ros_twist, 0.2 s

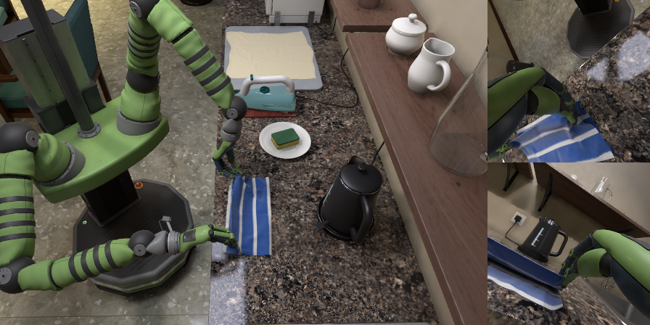R 727 35 50, 53 60 -60, 43 42 80, 0, tips 14 35 146, 24 45 145, 6 46 144. L 556 240 49, 52 15 -84, 57 68 47, 0, tips 14 -35 146, 24 -48 144, 7 -49 144. Camera 1096 -303 991, -45 47 -76, 72 70 1

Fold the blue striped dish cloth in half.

right_twist: {linear: {x: -0.022, y: -0.017, z: -0.037}, angular: {x: 0.05, y: -0.06, z: 0.00}}
right_gripper: {position: 0.000}
right_thumb: {thumb_x: 0.000, thumb_y: 0.000, thumb_z: 0.000}
right_index: {index_x: 0.000, index_y: 0.000, index_z: 0.000}
right_middle: {middle_x: 0.000, middle_y: 0.000, middle_z: 0.000}
left_twist: {linear: {x: -0.018, y: -0.015, z: -0.034}, angular: {x: -0.08, y: 0.07, z: 0.00}}
left_gripper: {position: 0.000}
left_thumb: {thumb_x: 0.000, thumb_y: 0.000, thumb_z: 0.000}
left_index: {index_x: 0.000, index_y: 0.000, index_z: 0.000}
left_middle: {middle_x: 0.000, middle_y: 0.000, middle_z: 0.000}
